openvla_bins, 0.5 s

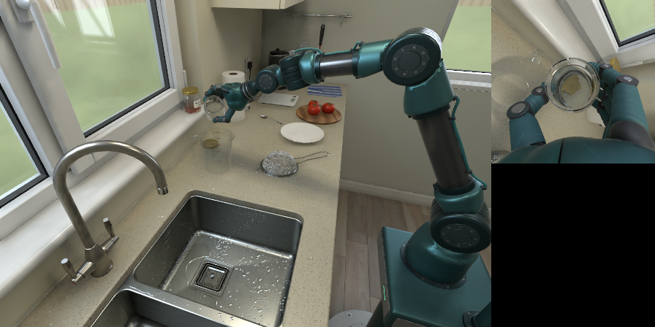R -109 -199 954, -75 22 63, -15 -98 16, 66, tips 0 -44 144, 35 27 147, 12 40 147, -12 41 147, -35 36 147. Camera 1519, 0 -82 -57

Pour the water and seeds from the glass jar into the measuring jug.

122 129 132 190 105 102 103 128 128 128 128 128 128 128 128 128 128 128 128 128 128 128
